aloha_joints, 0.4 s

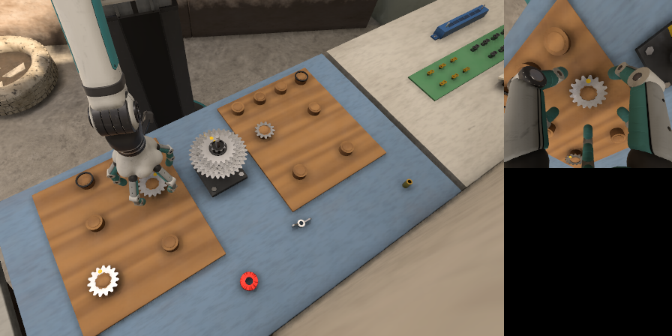R joints 8 46 110 0 24 -18, 537 -68 54, 0 0 -100, 99 16 0, 106, tips 0 -61 147, 58 -19 147, 36 49 147, -36 49 147, -58 -19 147. Torso joints 805. Base. Camera 942 21 770, -43 20 -88, 33 94 5
[0.145, 0.804, 1.922, 0.004, 0.413, -0.311, 0.67, 0.000, -0.061, 0.147, 0.058, -0.019, 0.147, 0.036, 0.049, 0.147, -0.036, 0.049, 0.147, -0.058, -0.019, 0.147, 0.805, 0.000, 0.000, 0.000]

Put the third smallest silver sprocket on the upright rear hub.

[0.141, 0.879, 1.885, 0.005, 0.374, -0.308, 0.51, 0.000, -0.047, 0.147, 0.045, -0.014, 0.147, 0.028, 0.038, 0.147, -0.027, 0.038, 0.147, -0.045, -0.014, 0.147, 0.805, 0.000, 0.000, 0.000]
